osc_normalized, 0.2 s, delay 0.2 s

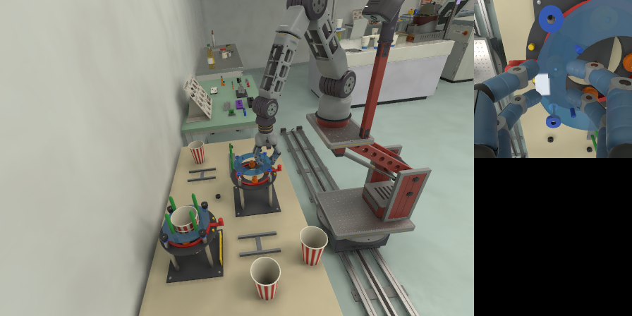R 621 256 221, 1 0 -100, 100 0 1, 27, tips 19 -21 145, 18 22 146, -18 22 145, -18 -21 145. Base. Camera 739 1102 830, 1 -83 -56, -99 6 -11

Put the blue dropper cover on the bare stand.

[0.001, -0.001, -0.031, 0.000, 0.000, 0.000, 0.81, 0.000, 0.000, 0.000, 0.000, 0.000, 0.000, 0.000, 0.000, 0.000, 0.000, 0.000, 0.000, 0.000, 0.000, 0.000]
